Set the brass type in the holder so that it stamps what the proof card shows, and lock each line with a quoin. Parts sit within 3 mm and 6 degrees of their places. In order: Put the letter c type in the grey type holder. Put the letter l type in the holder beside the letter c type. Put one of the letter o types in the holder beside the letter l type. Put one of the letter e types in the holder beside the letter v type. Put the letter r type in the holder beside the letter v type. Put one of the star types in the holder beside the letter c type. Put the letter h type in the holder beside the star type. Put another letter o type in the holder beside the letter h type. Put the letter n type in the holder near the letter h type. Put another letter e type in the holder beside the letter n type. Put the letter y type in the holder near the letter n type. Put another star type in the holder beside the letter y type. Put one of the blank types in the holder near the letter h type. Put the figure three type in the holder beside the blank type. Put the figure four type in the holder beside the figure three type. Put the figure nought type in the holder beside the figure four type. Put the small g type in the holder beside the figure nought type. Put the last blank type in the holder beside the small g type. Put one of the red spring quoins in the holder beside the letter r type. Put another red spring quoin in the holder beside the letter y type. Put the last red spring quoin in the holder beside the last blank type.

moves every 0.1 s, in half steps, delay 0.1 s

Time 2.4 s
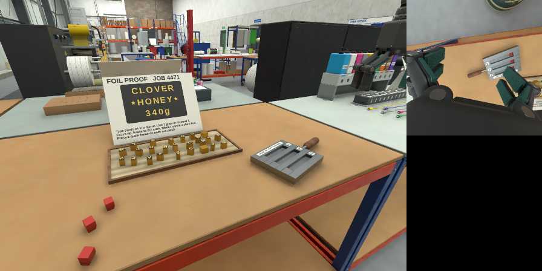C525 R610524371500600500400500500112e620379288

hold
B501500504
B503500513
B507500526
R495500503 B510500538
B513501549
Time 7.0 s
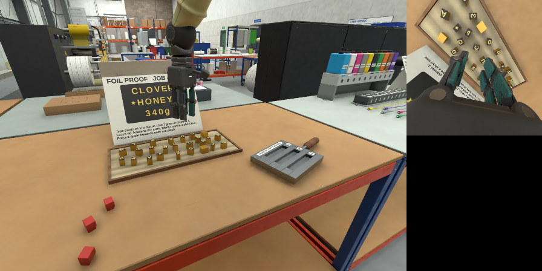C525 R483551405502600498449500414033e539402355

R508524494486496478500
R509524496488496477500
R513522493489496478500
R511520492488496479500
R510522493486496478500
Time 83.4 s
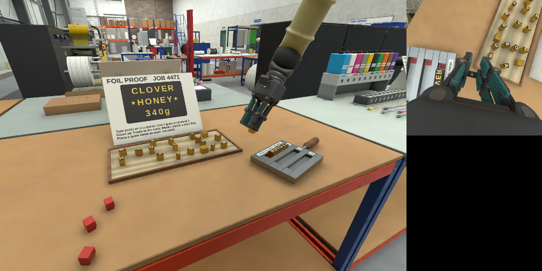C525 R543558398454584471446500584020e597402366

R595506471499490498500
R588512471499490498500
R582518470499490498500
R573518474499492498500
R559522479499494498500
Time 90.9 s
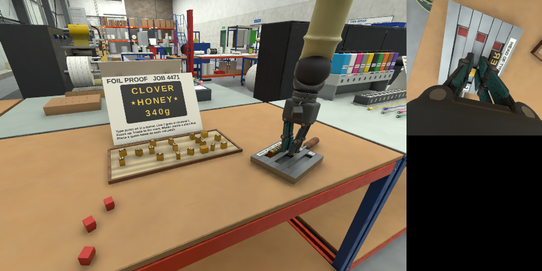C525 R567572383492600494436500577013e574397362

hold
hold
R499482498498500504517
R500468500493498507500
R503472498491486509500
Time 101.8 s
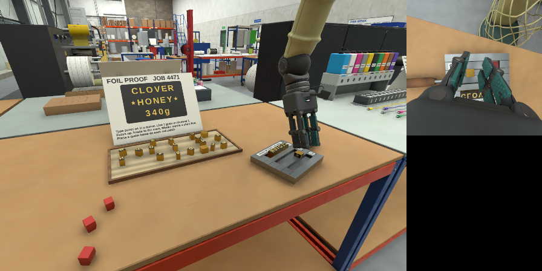C525 R575565379513591460405500468029e577398363

R496502495511532502500
R494500495511530502500
R495500496511530502500
R496500495513532501500
R495502496513532501500
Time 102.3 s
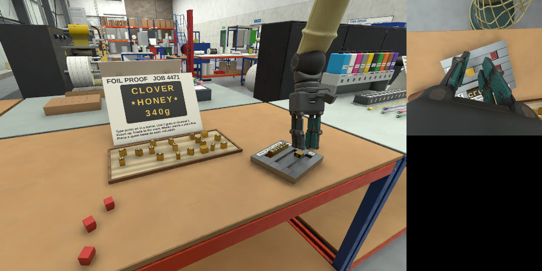C525 R574565378501595469400500498029e582395361

R495502496512532499500
R494500499513532498500
R493500497513530498500
R493500497512530496500
R493500497512532496500
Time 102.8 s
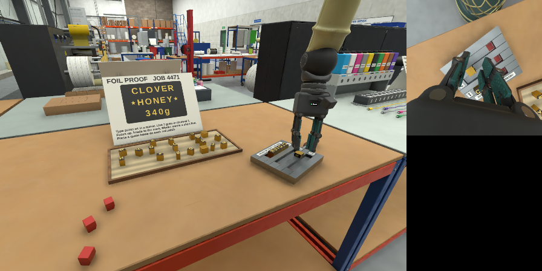C525 R573566378495598480403500525029e582393359

R494502499512532496500
R494502499511532495500
R494502499511532495500
R493500500511530495500
R493502500510530493500
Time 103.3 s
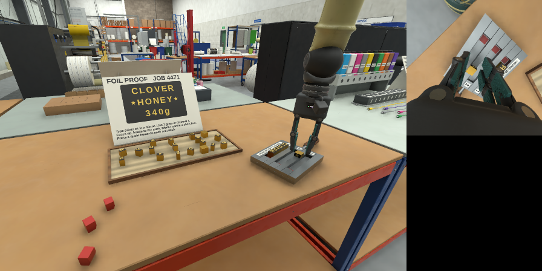C525 R571566378495600493417500556029e576391356

R494506502509532491500
R492508503509532491500
R491508501509530491500
R496510501506520495500
R499510498503508498500
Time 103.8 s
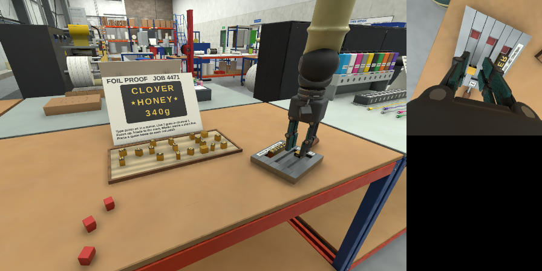C525 R570568378502600502436500577029e565393355

R502508499
hold
hold
hold
hold
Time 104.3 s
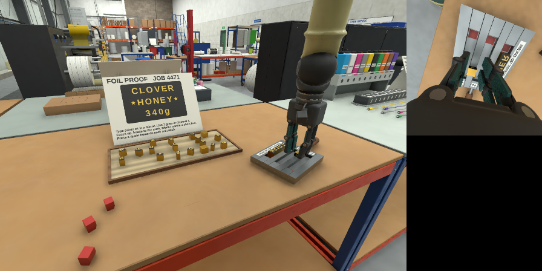C525 R570570378503600502437500578029e564393356

R498504501
R498508501
R497510500
R497510500
R498510501
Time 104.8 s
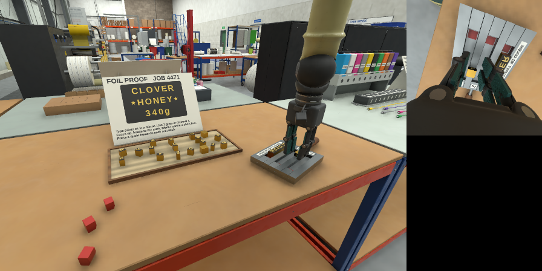C525 R569572378503600502437500578029e564395358

R500510500
R500510500
R500510500
R500508500
R500504500
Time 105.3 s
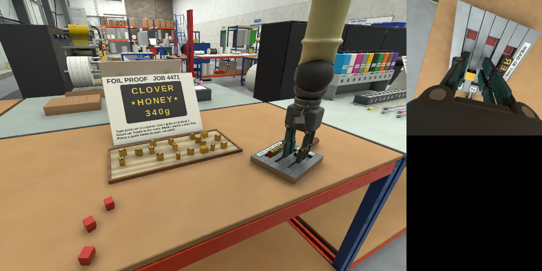C525 R569574379503600502437500578029e565398361

hold
hold
R500500500500500500483
hold
hold
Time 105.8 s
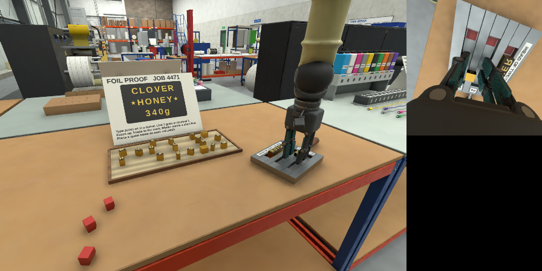C525 R569575379503600502437500578025e565398361

hold
R499498498
R499494498
R499490498498500501490
R500486497498500504500
R502486499495500506500
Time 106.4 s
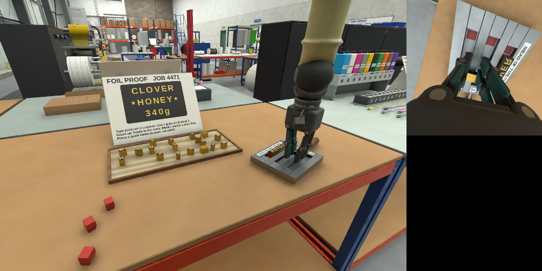C525 R569574379502600502437500578020e565397360

R504490502491500511500
R502492506489500513500
R502492506488500514500
R504490505487500517500
R503490508486500518500
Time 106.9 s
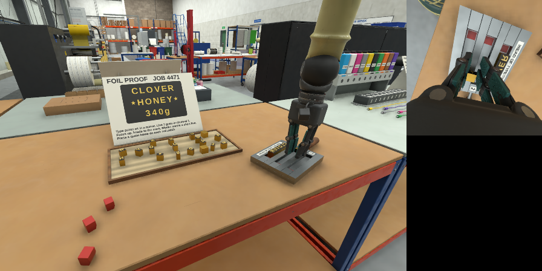C525 R570571380491599492437500578020e582395361

R505492506484500519500
R505492506485500521500
R505492506484500522500
R504492509482500520500
R504492509481500521500
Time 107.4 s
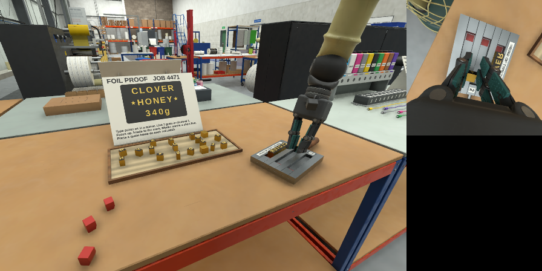C525 R571569382472594478437500578020e602400364

R503494508482500523500
R504496509482500523500
R506498508482500523500
R506498508482500523500
R504498509482500523500e569548514
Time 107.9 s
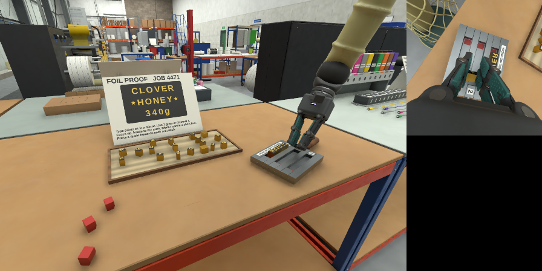C525 R573567384454581463437500578020e619409368

R504496509482500523500
R506498508482500523500
R504498509482500523500
R504498509484500522500
R506498508484500519500
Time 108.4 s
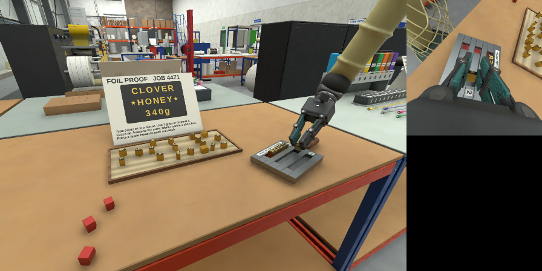C525 R574567387439561450437500577020e634423372

R505500506484500519500
R503500508484500519500
R503500508486500518500
R502500506487502517500
R501500504489502515500
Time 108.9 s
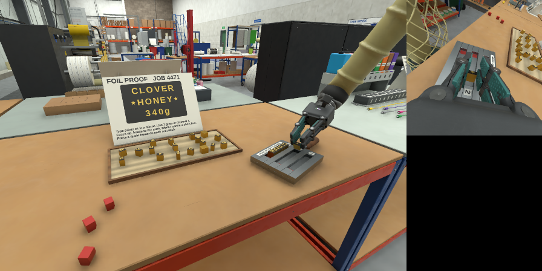C525 R576567390430542443437500577020e643436375

R501502502491500511500
hold
hold
R499498498
R499498498500500500500
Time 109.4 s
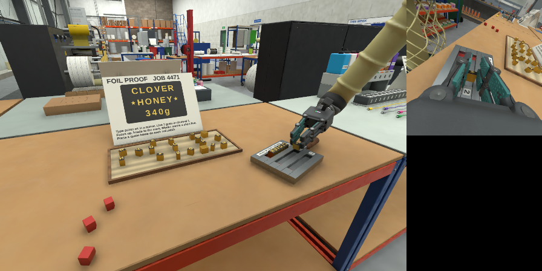C525 R576567390427534441437500578020e645441375

hold
R500502500
R500506500
R500508500
R499506498
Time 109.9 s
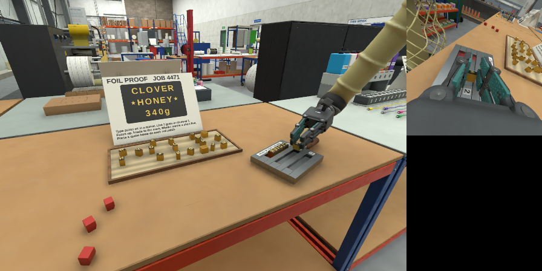C525 R576568390427534441437500577020e645442376

R499504498
R499504498
R499506498
R499506498
R500504500
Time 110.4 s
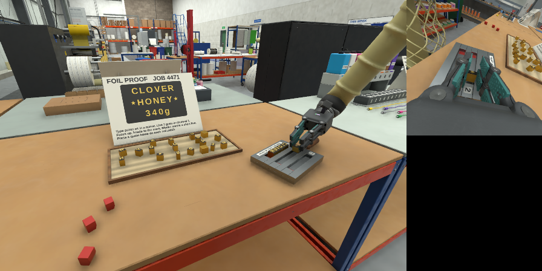C525 R576570390427534441437500577020e645443376

R500504500
R499504498
R499502498
hold
R500502500
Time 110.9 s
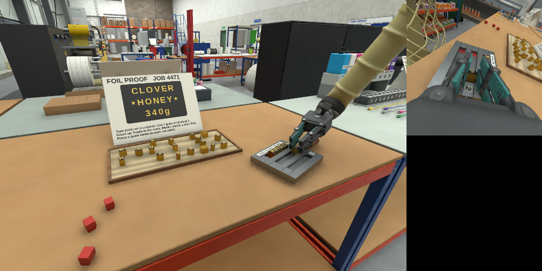C525 R576571391427534441437500577020e645444377

hold
R499500498
hold
hold
R499498498500500500515
R499500498500500500507
